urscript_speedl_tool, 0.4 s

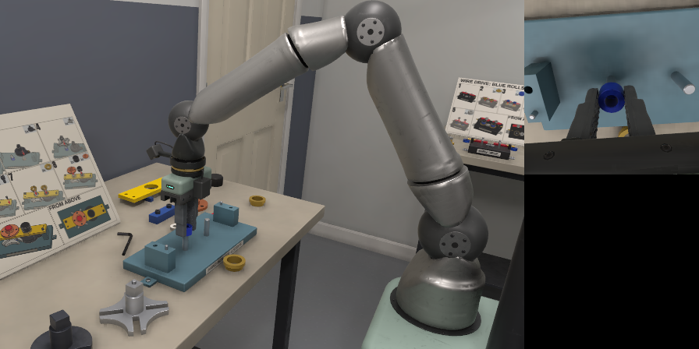R -124 427 859, 0 100 0, 44 0 90, 24. Camera 1360, 3 33 94, 100 -8 0

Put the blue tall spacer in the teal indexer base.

speedl(in_tool([-0.002, 0.002, 0.023, 0.00, 0.00, 0.00]), a=5)
rq_move(212)
